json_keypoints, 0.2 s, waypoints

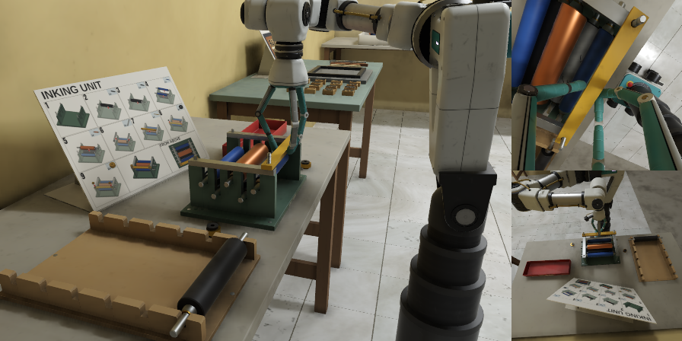R 362 -104 133, 0 0 -100, -100 7 0, 19, tips 0 -26 198, 2 9 199, -9 9 197. Camera 179 836 457, 24 -90 -37, -97 -26 0
{"arm": {"points": [361.5, -104.2, 253.1, 381.3, -105.7, 133.2, 342.0, -103.2, 133.1], "thumb": [0.0, -25.9, 198.2], "index": [2.3, 9.3, 199.4], "middle": [-8.7, 9.3, 197.3]}}

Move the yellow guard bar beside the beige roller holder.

{"arm": {"points": [362.0, -104.4, 253.2, 384.0, -106.1, 133.2, 340.6, -103.2, 133.1], "thumb": [0.0, -31.4, 198.2], "index": [9.9, 10.3, 198.4], "middle": [-16.2, 10.8, 196.8]}}
